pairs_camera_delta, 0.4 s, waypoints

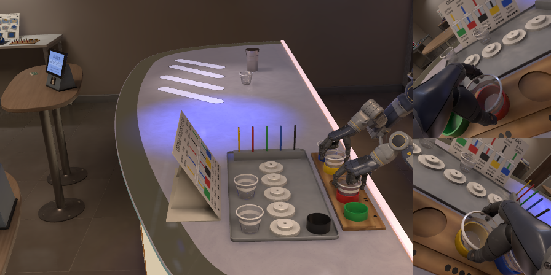R 511 81 1924, -13 96 24, -99 -13 -3, 79, tips 15 1 125, 24 99 126, 6 92 125, -10 42 58, -22 41 52. L 506 169 1715, -14 84 52, 99 12 7, 81, tips 14 2 125, 24 -97 125, 6 -91 125, -10 -42 58, -22 -41 53. Base. Camera 917, -4 -92 -39

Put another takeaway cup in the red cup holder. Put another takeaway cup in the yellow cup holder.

R: position x=+0 y=+4 z=+1 rotation rx=+0.1 ry=+0.1 rz=+0.0 grip=-14 thumb thumb_x=-1 thumb_y=+3 thumb_z=+1 index index_x=+0 index_y=-5 index_z=+1 middle middle_x=+0 middle_y=-1 middle_z=+0 ring ring_x=+0 ring_y=+1 ring_z=-1 little little_x=+1 little_y=-1 little_z=+1 | L: position x=+1 y=+3 z=+2 grip=-15 thumb thumb_x=+0 thumb_y=-5 thumb_z=+1 index index_x=+0 index_y=+6 index_z=+1 middle middle_x=+0 middle_y=+0 middle_z=+0 ring ring_x=+0 ring_y=+0 ring_z=+0 little little_x=+1 little_y=+1 little_z=+1 | base forward=+0 left=+0 turn_left=+0.0
